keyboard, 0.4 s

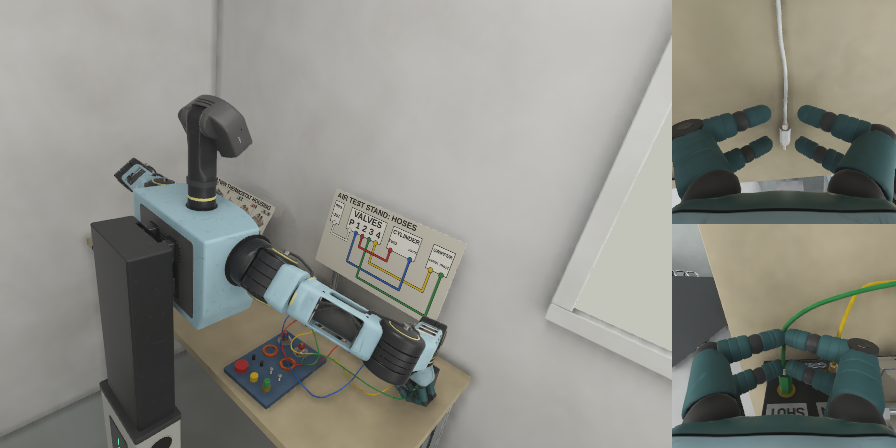R 327 810 768, -4 100 -4, -72 0 70, 0, tips 19 -6 109, 19 7 109, -19 8 110, -19 -8 110. L -337 827 1144, 0 100 0, 64 0 -77, 22, tips 19 19 109, 19 -19 109, -19 -19 109, -19 19 109. Base. Camera 856, 6 39 92, 99 -15 0

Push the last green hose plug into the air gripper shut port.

R> a4 s4 L> d1 w1
